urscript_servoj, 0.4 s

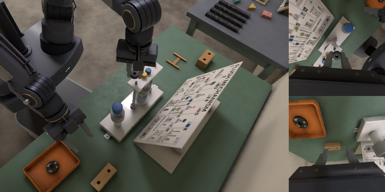R joints -54 30 -55 120 -17 10 29, 498 -199 113, 55 -9 -83, 16 99 0, 55. L joints -38 45 -25 53 -1 91 134, 546 42 262, -1 0 -100, -91 -42 0, 24. Torso joints 405. Base. Camera 714 -297 758, -17 49 -86, 86 50 11
servoj([-0.9432, 0.5290, -0.9622, 2.0909, -0.2938, 0.1676, 0.5054]) # right
rq_move(127) # right
servoj([-0.6674, 0.7932, -0.4430, 0.9250, -0.0185, 1.5934, 2.3302]) # left
rq_move(199) # left
set_torso([0.405])
set_base([0.000, 0.000, 0.0000])

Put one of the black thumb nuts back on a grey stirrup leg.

servoj([-0.6607, 0.8250, -0.4685, 0.9280, 0.0081, 1.5527, 2.4596]) # left
rq_move(219) # left
set_base([0.000, 0.000, 0.0001])
